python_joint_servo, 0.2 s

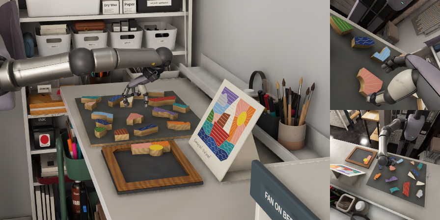R joints 104 20 61 43 -32 -105 -122, 538 -115 79, 0 0 -100, -80 60 0, 59, tips 12 3 105, 20 75 106, 5 75 106, -8 34 55. Torso joints 771. Base. Camera 120 -1895 675, 27 91 -32, 96 -28 0
arm.servo_j([1.821, 0.349, 1.063, 0.755, -0.566, -1.831, -2.131])
arm.gripper.move(0.059)
arm.move_thumb(0.012, 0.003, 0.105)
arm.move_index(0.020, 0.075, 0.106)
arm.move_middle(0.005, 0.075, 0.106)
arm.move_ring(-0.008, 0.034, 0.055)
torso.move(0.771)
base.move(0.000, 0.000, 0.000)

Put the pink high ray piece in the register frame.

arm.servo_j([1.786, 0.256, 1.057, 0.650, -0.602, -1.915, -2.276])
arm.move_ring(-0.008, 0.034, 0.056)
